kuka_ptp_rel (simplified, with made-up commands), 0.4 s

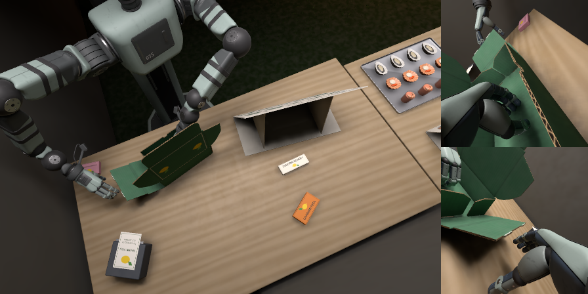R joints 145 47 -57 112 -59 -5 -67, 366 -453 853, 17 19 -97, 96 19 20, 78, tips 12 -6 105, 17 85 105, 3 85 105, -11 85 102. L joints 96 0 64 94 28 5 -77, 395 -158 801, 0 0 -100, -17 99 0, 26, tips 12 -20 104, 18 -59 106, 4 -59 105, -11 -59 102. Torso joints 683. Base. Camera 818 -199 1732, -32 18 -93, 63 78 -6

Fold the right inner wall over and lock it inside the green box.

R: PTP_REL {A1 0.85, A2 -1.60, A3 -0.65, A4 1.66, A5 -0.19, A6 0.29, A7 0.16}
R: GRIP(80.6)
R: SET_thumb({thumb_x -0.1, thumb_y -4.6, thumb_z -1.0})
R: SET_index({index_x 0.1, index_y 5.1, index_z -1.0})
R: SET_middle({middle_x 0.0, middle_y 4.8, middle_z 0.0})
R: SET_ring({ring_x 0.0, ring_y 4.5, ring_z 0.3})
L: PTP_REL {A1 -0.77, A2 -0.06, A3 -0.69, A4 -0.38, A5 -0.71, A6 0.34, A7 -0.62}
L: GRIP(26.5)
